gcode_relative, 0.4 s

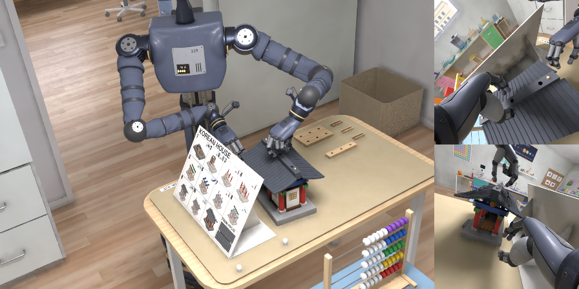R 328 171 119, 26 40 -88, 92 17 35, 31, tips 15 24 124, 24 70 126, 6 70 126, -10 40 66, -21 39 60. L 492 303 239, -1 -1 -100, -36 93 -1, 37, tips 15 -21 124, 24 -72 125, 6 -73 126, -10 -40 66, -21 -39 60. Base. Camera 1990 133 1263, -84 -3 -55, 3 100 -9

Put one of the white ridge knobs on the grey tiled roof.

T1 G91 G1 X0.0 Y0.0 Z0.0 A0.0 B0.0 C0.0 S31.7
T2 G91 G1 X0.1 Y-0.8 Z12.2 A0.0 B0.0 C0.0 S36.4
